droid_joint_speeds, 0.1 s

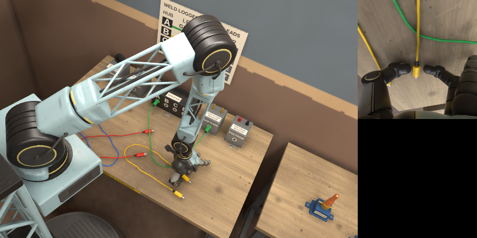R joints 28 58 5 124 43 -13 -67, 515 -220 6, 8 -13 -99, 100 -1 8, 26, tips 0 -26 158, 30 122 159, 0 24 160, -30 123 159. Torso joints 717. Base. Camera -102 -538 1227, 53 35 -77, 67 -73 13

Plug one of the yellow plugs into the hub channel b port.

[0.00, 0.00, -0.01, -0.01, 0.00, 0.01, 0.00, 0.87, 0.000, 0.025, -0.001, 0.000, 0.000, 0.000, 0.000, -0.025, 0.000, 0.000, 0.000, 0.000, 0.000, 0.000, 0.000, 0.00]
